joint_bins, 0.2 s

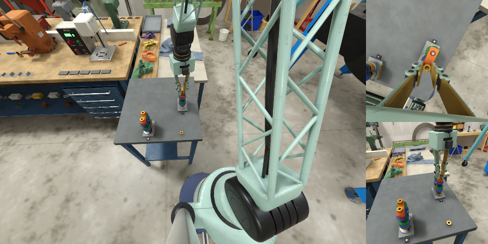R joints -16 33 120 0 27 0, 651 180 195, 0 0 -100, 29 -96 0, 25. Torso joints 260. Camera 48 206 793, 51 -3 -86, -5 -100 0

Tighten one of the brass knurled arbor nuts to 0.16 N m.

128 128 128 129 127 189 0 128
